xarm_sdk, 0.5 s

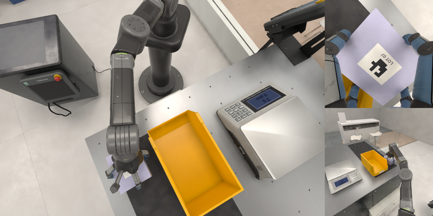R 114 -742 105, 0 -36 -93, -72 64 -25, 139, tips 0 -78 147, 68 1 146, 0 78 147, -65 1 146. Camera 212 -648 732, -7 25 -97, 96 30 0
arm.set_servo_cartesian([113.7, -742.3, 104.5, -164.9, -15.3, -135.8])
arm.set_gripper_position(790)
arm.move_thumb(0.0, -77.9, 146.7)
arm.move_index(68.1, 0.9, 146.4)
arm.move_middle(-0.2, 77.5, 147.0)
arm.move_ring(-65.3, 0.7, 146.3)

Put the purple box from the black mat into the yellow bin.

arm.set_servo_cartesian([124.4, -723.5, 231.3, -158.5, -19.8, -134.2])
arm.set_gripper_position(703)
arm.move_thumb(0.0, -59.7, 149.5)
arm.move_index(41.1, 0.0, 146.1)
arm.move_middle(-0.1, 50.6, 150.0)
arm.move_ring(-38.9, 0.2, 145.3)
